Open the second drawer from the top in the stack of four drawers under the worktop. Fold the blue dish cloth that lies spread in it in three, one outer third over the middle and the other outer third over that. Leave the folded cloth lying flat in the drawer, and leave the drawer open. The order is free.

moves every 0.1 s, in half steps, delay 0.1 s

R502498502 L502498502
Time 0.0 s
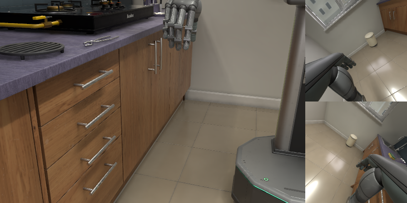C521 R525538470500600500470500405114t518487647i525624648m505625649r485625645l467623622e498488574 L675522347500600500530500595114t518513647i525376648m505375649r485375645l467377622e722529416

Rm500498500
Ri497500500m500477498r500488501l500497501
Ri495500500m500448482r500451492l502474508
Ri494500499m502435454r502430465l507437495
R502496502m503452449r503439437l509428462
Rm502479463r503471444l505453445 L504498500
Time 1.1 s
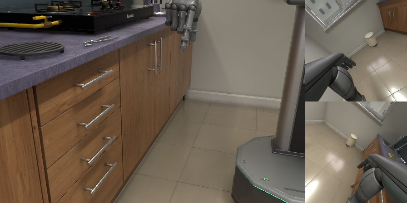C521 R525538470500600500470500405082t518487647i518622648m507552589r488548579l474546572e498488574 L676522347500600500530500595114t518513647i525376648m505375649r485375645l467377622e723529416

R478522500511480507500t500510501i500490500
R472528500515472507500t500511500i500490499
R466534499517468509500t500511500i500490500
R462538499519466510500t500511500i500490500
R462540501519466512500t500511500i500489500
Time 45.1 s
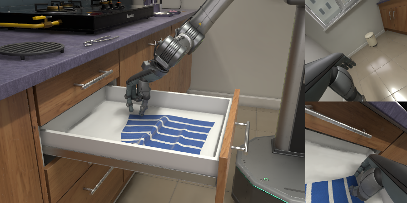C521 R484602490491599489428501569018t518530648i518581649m508552588r488548579l474546571e535550559 L676522347500600500530500595114t518513647i525376648m505375649r485375645l467377622e722529416

R500516500
R500508502
hold
Ri499501500
Rt500502500i499499500
R502506500t500505500i500496500
R504506498
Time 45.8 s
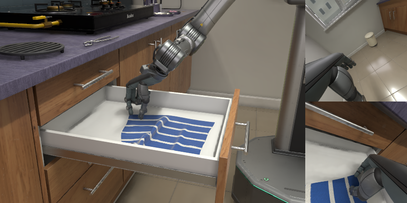C521 R484604490490599490429500571018t517530648i518580649m508552588r488548579l474546571e536551558 L676522347500600500530500595114t518513647i525376648m505375649r485375645l467377622e722529416

R506506496t500505500i500495500
R508506497t500505500i500495500
R508506497t500505500i500495500
R508508497i501494500
R508508495t500505500i501494500
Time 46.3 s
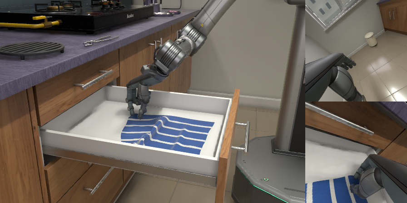C521 R484604489490599490429500571009t518536648i518575649m508552588r488548579l474546571e536551557 L676522347500600500530500595114t518513647i525376648m505375649r485375645l467377622e722529416

R508508495t500505500i501494500
R508506495t500505500i500495500
R508508497t500501499i500498499
R508508497t501511497i502488496m500500498r500500498l501500499
Rt502519493i503480492m500500496r500500496l501501497
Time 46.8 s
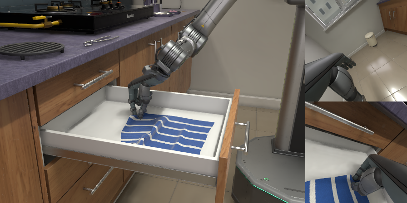C521 R486604488490599490429500570000t518543648i519568650m508552588r488548579l474546571e537552556 L676522347500600500530500595114t518513647i525376648m505375649r485375645l467377622e722529416

R506504498t502523491i504477490
R504502500t502522491i504478490m500500496r500500496l501501497
R502492502502498500500t502521492i504479491m500500496r500500497l501501497
R500478504502494502500t501519493i501480492m500500496r500500497
R501460508504492502500t501518493i502482492m500500496r500500497l500500497
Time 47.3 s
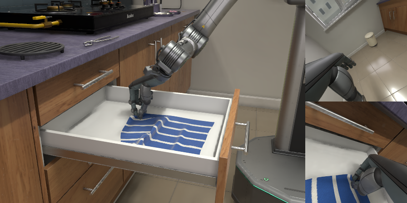C521 R486604488491599490429500570000t519546647i521564648m508552582r489548574l475548566e538553556 L676522347500600500530500595114t518513647i525376648m505375649r485375645l467377622e722529416

R507450509506488504500t502516495i503484494m500500496r499501497l500500497
R515446509509484507500t501512496i502488496r499501497
R525452508511480507500t501510497i502491497m500500497r500501497l500501497
R538458507513476509500t501507498i501493498m500501497r500501497
R548468504513474509500t501506499i501495499
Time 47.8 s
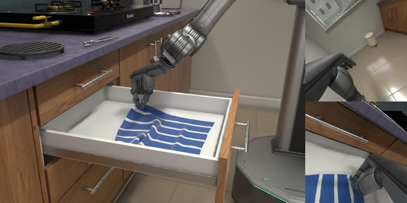C521 R488594490488599494422494562000t518546647i520563649m508552577r488549569l475548562e537552559 L676522347500600500530500595114t518513647i525376648m505375649r485375645l467377622e722529416

R556476504513472511500t500504499i500497499m500501500r499501500l500501500
R558482505513472513500t500504499i500498499m500500503r500501502l500500502
R552488506513474513500m500499505r500500503l501499503
R544492504511480511500t500503500i500498500m500499505r500499504l501498504
R528496502507488507500t500502500i500498500m500499505r500499504l501499504
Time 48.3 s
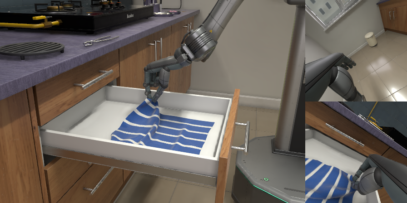C521 R499589491480598501412481543000t518545648i520564649m508553578r488550569l474549563e550559561 L676522347500600500530500595114t518513647i525376648m505375649r485375645l467377622e722529416

Ri500499500r500499504
Ri500498499m499500503l500500503
Rm499500503r500499502
Ri500498500r500500502l500499502
Rm500500502
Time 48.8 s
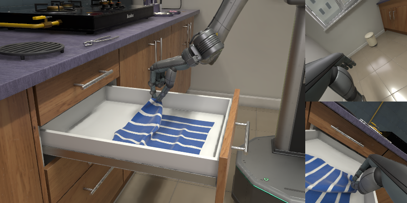C521 R502589491477597503410477538000t518545648i519564649m507552583r488548574l475547567e556562562 L676522347500600500530500595114t518513647i525376648m505375649r485375645l467377622e722529416

hold
Rr500500501
R504500500m500500501
Rl501500501
hold
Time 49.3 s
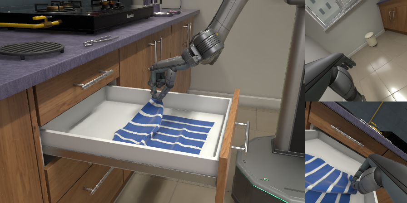C521 R502589491477597503410477538000t518546648i519563650m507552586r488548576l474547569e556562562 L676522347500600500530500595114t518513647i525376648m505375649r485375645l467377622e722529416

hold
R500498500
R502494500500498502500
R504480494501494512500
R511464491504488524500
R513454489505484533500
R515454491505486535500
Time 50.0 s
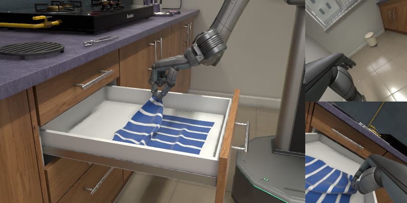C521 R503586490471596503411471535000t518546648i519563650m507552586r488548577l475547570e560563561 L676522347500600500530500595114t518513647i525376648m505375649r485375645l467377622e722529416

R510466495504490526500
hold
hold
hold
hold
